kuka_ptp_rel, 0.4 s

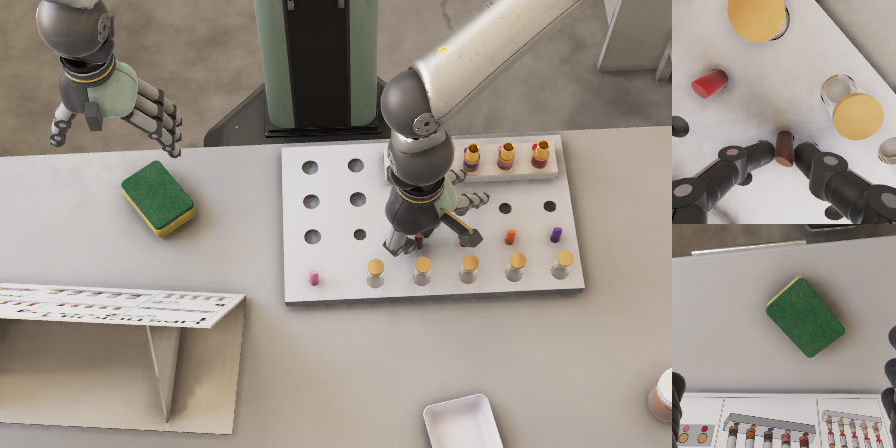R joints -34 142 36 124 -57 27 73, 450 -251 1076, 0 0 -100, 0 100 0, 126, tips 0 -75 145, 23 74 147, 0 74 147, -23 74 147. L joints 107 22 -121 95 -67 15 -68, 541 135 941, -3 4 -100, 65 -76 -5, 11, tips 0 15 145, 23 -100 132, 0 -13 146, -23 -102 130. Torso joints 764. Base. Camera 1197 31 2255, -46 0 -89, 3 100 -2

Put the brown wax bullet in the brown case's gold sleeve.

R: PTP_REL {A1 0.16, A2 -0.05, A3 0.03, A4 0.11, A5 -0.06, A6 0.07, A7 0.04}
L: PTP_REL {A1 4.48, A2 1.82, A3 2.34, A4 6.31, A5 -2.66, A6 1.98, A7 2.89}
L: GRIP(0.0)
L: SET_thumb({thumb_x 0.0, thumb_y -3.3, thumb_z -2.0})
L: SET_index({index_x 0.0, index_y 5.1, index_z 5.0})
L: SET_middle({middle_x 0.0, middle_y 2.7, middle_z -0.2})
L: SET_ring({ring_x 0.0, ring_y 8.0, ring_z 6.3})
